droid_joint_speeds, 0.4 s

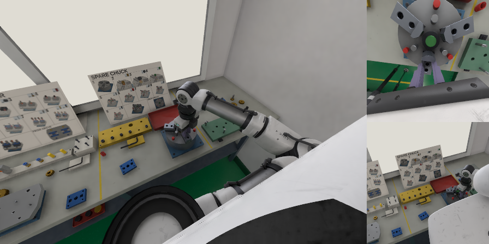R joints 98 92 -81 129 97 -96 11, 548 -199 975, 0 0 -100, 37 -93 0, 21. Torso joints 658. Base. Head -26 49. Camera 241 -34 1447, 60 -29 -75, -44 -90 0

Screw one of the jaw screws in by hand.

[0.00, 0.00, 0.00, 0.00, 0.00, 0.00, -0.01, 1.00, 0.000, 0.000, 0.000, 0.000, 0.00, 0.00]
